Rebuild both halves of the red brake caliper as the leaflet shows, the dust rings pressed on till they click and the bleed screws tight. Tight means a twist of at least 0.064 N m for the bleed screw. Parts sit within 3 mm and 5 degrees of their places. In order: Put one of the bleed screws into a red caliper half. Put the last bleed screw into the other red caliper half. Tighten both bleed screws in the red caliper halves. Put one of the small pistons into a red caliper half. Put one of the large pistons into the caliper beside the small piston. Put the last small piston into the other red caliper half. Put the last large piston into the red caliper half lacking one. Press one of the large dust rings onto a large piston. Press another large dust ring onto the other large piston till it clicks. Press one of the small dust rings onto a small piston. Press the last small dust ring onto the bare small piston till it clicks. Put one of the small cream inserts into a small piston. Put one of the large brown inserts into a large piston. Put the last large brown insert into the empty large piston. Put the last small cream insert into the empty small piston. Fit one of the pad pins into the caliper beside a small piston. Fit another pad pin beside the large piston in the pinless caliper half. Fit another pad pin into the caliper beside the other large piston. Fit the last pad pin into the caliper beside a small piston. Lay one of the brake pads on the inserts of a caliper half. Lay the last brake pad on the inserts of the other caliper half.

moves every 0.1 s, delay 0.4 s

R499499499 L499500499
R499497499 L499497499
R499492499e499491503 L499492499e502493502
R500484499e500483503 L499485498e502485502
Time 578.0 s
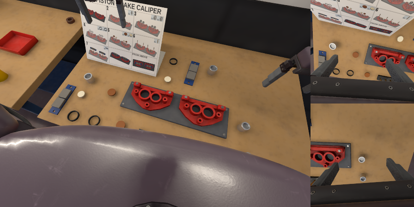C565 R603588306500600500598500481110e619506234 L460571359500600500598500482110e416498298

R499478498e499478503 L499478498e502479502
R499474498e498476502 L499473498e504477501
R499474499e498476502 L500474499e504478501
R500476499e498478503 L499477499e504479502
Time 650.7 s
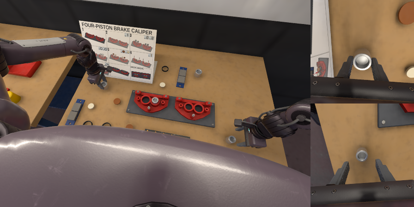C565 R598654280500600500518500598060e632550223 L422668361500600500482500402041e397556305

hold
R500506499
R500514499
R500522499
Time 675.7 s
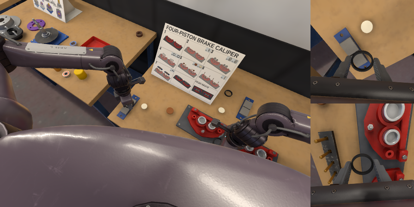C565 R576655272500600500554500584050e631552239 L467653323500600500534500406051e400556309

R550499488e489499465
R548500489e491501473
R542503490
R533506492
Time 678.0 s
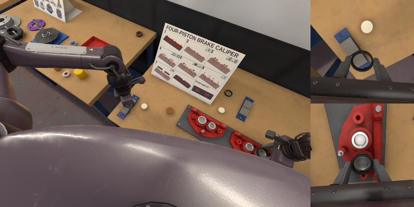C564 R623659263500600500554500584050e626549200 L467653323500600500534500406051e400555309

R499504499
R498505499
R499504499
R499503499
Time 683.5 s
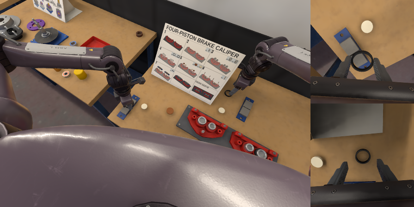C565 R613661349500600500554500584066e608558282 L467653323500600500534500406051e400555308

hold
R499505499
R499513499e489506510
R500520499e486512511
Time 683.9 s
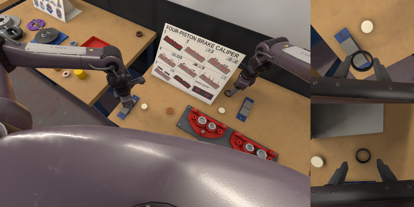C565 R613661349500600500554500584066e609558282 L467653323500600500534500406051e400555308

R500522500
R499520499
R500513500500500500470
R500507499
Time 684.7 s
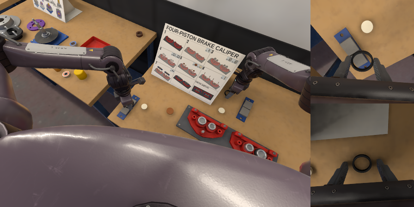C565 R613674350500600499554501584066e602565286 L467654323500600500534500406051e400556308

hold
hold
hold
hold
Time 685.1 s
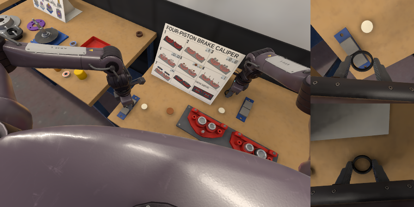C565 R613674350500600500554501584044e601566286 L467653323500600500534500406051e400556308

hold
R499498497
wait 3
R498492495 L505499495
R497484491500499500500 L511499491
R496475486500497500500 L517499485501500501500
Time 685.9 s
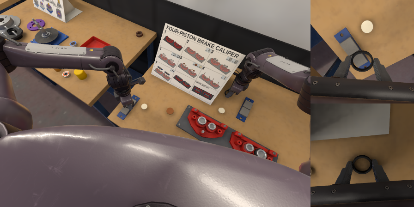C565 R613674350500600500554500584044e602565286 L467653323500600500534500406051e400556308

R494472479500495500500 L523499481
R489477467500492500500 L530499477
R484485455500490500500 L533500474e534502519
R481491451500488500500e524487468 L529499476e535495518
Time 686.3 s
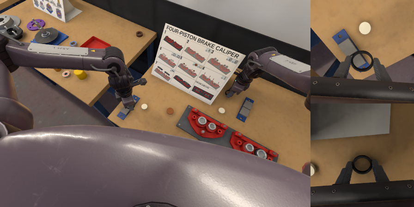C565 R613671348500600500554500584044e606563283 L470653321500600500534500406051e402556309

R478494451499486500500 L523499481e530496513
R472494454499485501500 L515500487
R467494458500484501500 L508500492499500499500
R461493466500483500500
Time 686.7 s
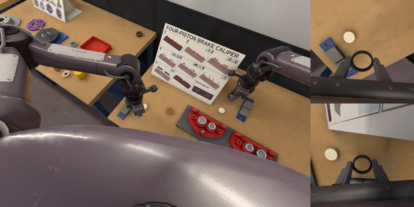C565 R609662338500600500546500589044e619555271 L480653313500600500534501406051e414558316

R455493476499482500500 L500500499
R451493489499482500500 L499500500
R450494502500483500500e483498533
R450494512500485500500
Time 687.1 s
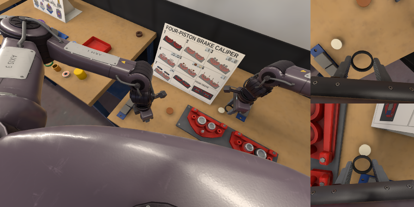C565 R597659316500600501523499597044e625551258 L489653306500600500534500406051e422557320

R451494519500486500500
R452494522500486500500
R454494524500487500500
R462496522500490500500
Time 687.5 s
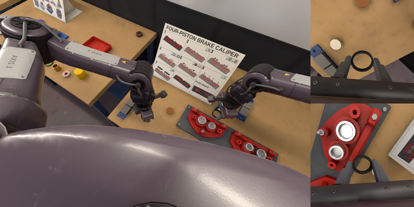C565 R579657310500600500499500600044e623550265 L490653306500600500534500406051e423558321

R470497518500492500500
R480497512501495501500
R488497507501497501500
R495499502
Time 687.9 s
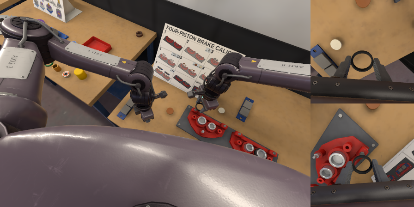C565 R559655318500600500477500597044e610551282 L490653306500600500534500406051e423558320

Re495497504
hold
hold
R499499499500500500500
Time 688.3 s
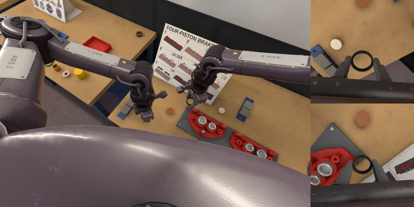C565 R547653326500600500467500594044e602552288 L490653306500600500534500406051e423558320

hold
R500499499 B500500498
B501501491
B503502481
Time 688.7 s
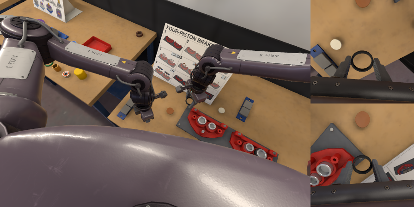C565 R546653326500600500467500594044e601551289 L490653306500600500534500406051e423558320

B505503470
B506503460
B507503452
B508504444
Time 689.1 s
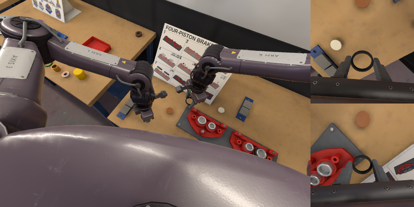C565 R546653326500600500467500594044e601551289 L490653306500600500534500406051e423558320

B509505437
B510505431
B510506427
B511506423
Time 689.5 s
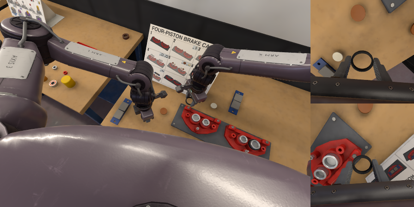C565 R546653326500600500467500594044e602551289 L490653306500600500534500406051e423558320

B511506421
B512506420
B511506421
B511505424
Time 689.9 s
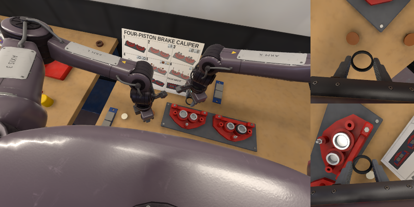C565 R546653326500600500467500594044e601551289 L490653306500600500534500406051e423558320

B510505427
B510505432
R500499499 B509505438
B508504445
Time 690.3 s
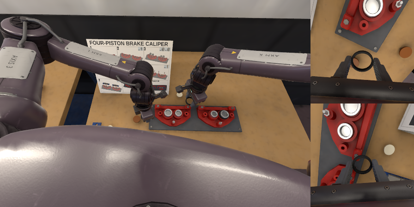C565 R546653326500600500467500594044e603551287 L490653306500600500534500406051e426558323

B507504453
B505503462
B504502471
B503501481
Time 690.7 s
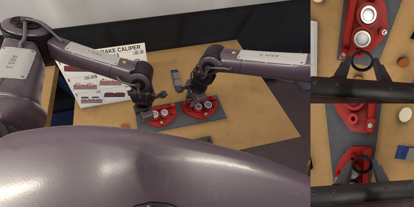C565 R546653326500600500467500594044e601551289 L490653306500600500534500406051e423558320

B501501492
hold
hold
hold
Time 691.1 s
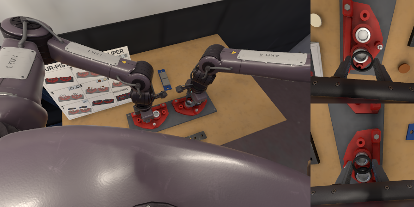C565 R546653326500600500467500594044e601551289 L490653306500600500534500406051e423558320

hold
hold
R498504500 L498504500
R496509500 L496508500
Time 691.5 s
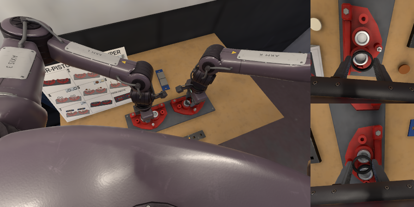C565 R546653326500600500467500594044e601551289 L490653306500600500534500406051e423558320

R495509500 L495509500
R496507500500499499500 L496507500500499500500
hold
R500500499500500500500
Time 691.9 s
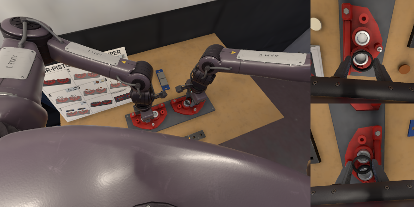C565 R546654327500600500467500594044e601551290 L489654306500600500534500406051e422558320

hold
hold
L500500499
hold
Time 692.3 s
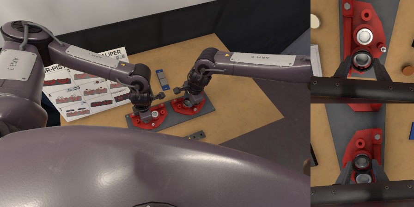C565 R545657327500600500466500594044e599553291 L488657306500600500534500406051e422560319

R500500499
R501500500 L500500499
hold
hold
hold
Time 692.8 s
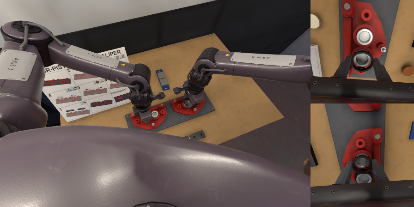C565 R545657327500600500466500594044e599553291 L488657306500600500534500406051e422560319

R499502498 L499502499
R498505497 L499504499501500500500
R499505497 L499504499
R500503499 L500504498
R500503499 L500503498
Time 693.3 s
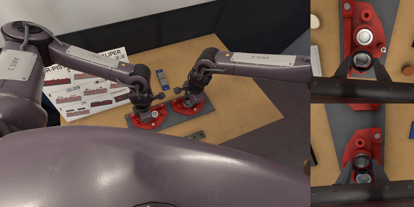C565 R545657327500600500466500594044e599553291 L488657306500600500534500406051e422560319

R500503499 L500503499
R500504499 L500504499
R500504499 L500505499
R500505499 L500505499
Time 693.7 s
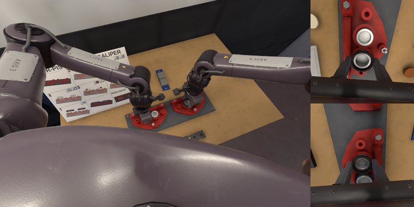C565 R544659327500600500466500594044e598554291 L488660306500600500534500406051e422561319

R500505499 L500504499
R500504499 L500503499
R500503499 L500503499
L499503499
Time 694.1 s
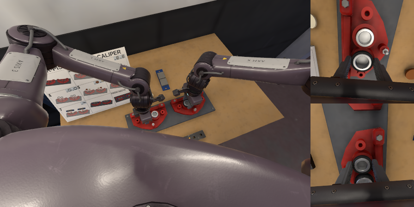C565 R544662327500600500466500594044e598555291 L488662306500600500534500406051e422562319

hold
hold
L499502499
R501501499 L499501499
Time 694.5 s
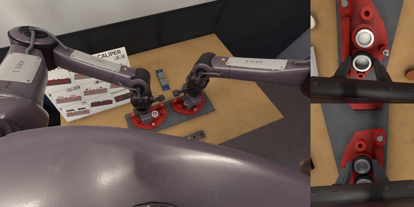C565 R544663327500600500466500594044e598556292 L488663307500600500534500406051e422563319

R501500499 L499500499
R501499499 L499499499
hold
L499498499
R500498499
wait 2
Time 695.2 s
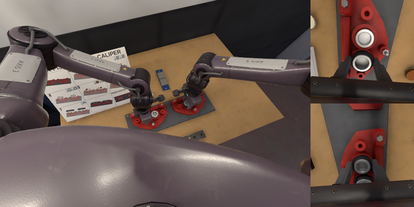C565 R544662327500600500466500594044e598556291 L488662306500600500534500406051e422563319

R500498499501500500516 L499498499500500500516
hold
hold
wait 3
R501496499 L500496500
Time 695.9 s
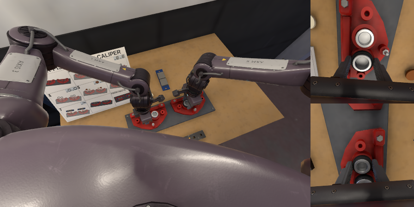C565 R544662327500600500466500594044e598556291 L488662306500600500534500406051e422563319

R501489500500501500500 L499488499
R503483505500510500497 L492482498
R506481513500523500507 L481479497
R510485522500536500500e497498502 L465482496e465483486
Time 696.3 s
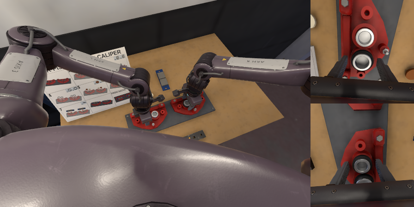C565 R544662327500600500466500594060e598556291 L488662306500600500534500406067e422562319

R513492529500546500500 L448490494
R514497533500552500500 L437496493
R514499533500553500500 L434498493
R514499530500549500500 L434497494
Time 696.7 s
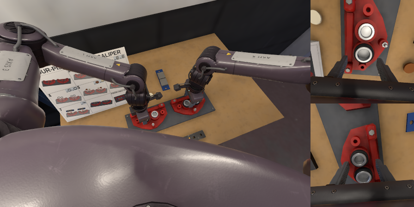C565 R546656330500600501483500598060e599554290 L484655306500600500534500406067e416559317

R512499524500541500500 L436497493
R510499517501530500500 L436497493
R507499511501519500500e491500505 L436497493
R505499505500511500500 L435497493
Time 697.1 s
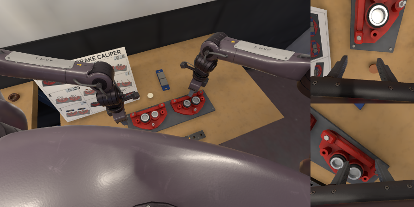C565 R552654344500600500555500584057e597557292 L459652304500600500534500406067e391553299

L435498493e493498433
L435498493e499499443
L437497493e503498455
L436497493e505498465
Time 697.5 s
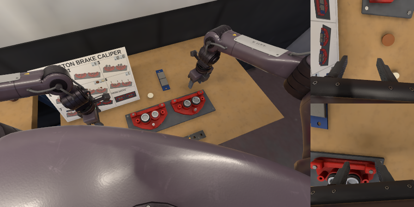C565 R556654352500600500586500551057e593559294 L434651302501600500534500406067e374550265

R501500499 L436497494e504498475
L436497496e503498486
L436497498e501498497
L439497508e496499513
